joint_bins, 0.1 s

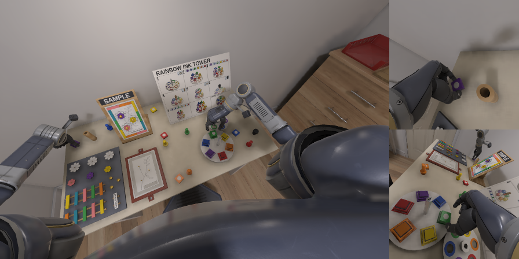R joints 66 47 -78 85 86 -90 -66, 402 -206 74, -18 7 -98, 11 99 5, 30, tips 15 16 124, 15 78 125, 7 44 74, -10 40 66, -21 40 59. L joints 68 69 -103 67 34 -55 77, 535 527 31, 1 2 -100, -59 -81 -2, 16, tips 15 -24 124, 16 -66 125, 7 -44 68, -10 -40 60, -21 -40 54. Torso joints 618. Base. Head -15 60. Camera 98 -16 662, 48 -13 -87, -26 -96 0

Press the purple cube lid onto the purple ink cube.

131 126 129 132 122 135 140 82 128 128 128 128 128 128 128 128 128 128 128 128 128 128 128 135 129 123 147 124 125 130 3 128 128 128 128 128 128 128 128 127 128 128 128 128 127 127 128 128 128 128 128 128
